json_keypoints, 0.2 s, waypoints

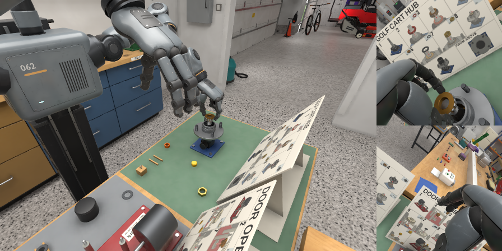R 610 22 404, 0 0 -100, 100 0 0, 96, tips 17 -13 122, 29 106 123, 6 107 125, -18 107 121. L 508 351 160, 2 0 -100, -98 -17 -2, 21, tips 17 -20 123, 26 -72 124, 6 -45 63, -14 -43 56. Camera 843 -201 554, -52 64 -57, 78 63 0
{"right": {"points": [610.6, 21.6, 524.5, 552.5, 21.6, 404.5, 668.5, 21.6, 404.4], "thumb": [16.8, -12.6, 122.0], "index": [29.1, 105.9, 123.5], "middle": [5.6, 106.9, 124.6], "ring": [-18.0, 106.8, 121.1]}, "left": {"points": [505.2, 350.9, 279.5, 487.5, 347.4, 159.1, 528.2, 354.5, 160.0], "thumb": [17.3, -20.4, 123.4], "index": [25.8, -71.5, 124.4], "middle": [5.6, -44.9, 63.4], "ring": [-13.6, -43.2, 56.4]}}

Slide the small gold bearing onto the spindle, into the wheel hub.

{"right": {"points": [610.6, 21.1, 524.5, 552.5, 21.1, 404.5, 668.5, 21.1, 404.4]}, "left": {"points": [505.0, 350.5, 273.2, 494.8, 348.4, 152.9, 520.4, 352.8, 153.5], "thumb": [19.9, -33.7, 121.2], "index": [24.8, -59.8, 121.5], "middle": [5.6, -45.0, 63.5], "ring": [-13.5, -43.3, 56.4]}}
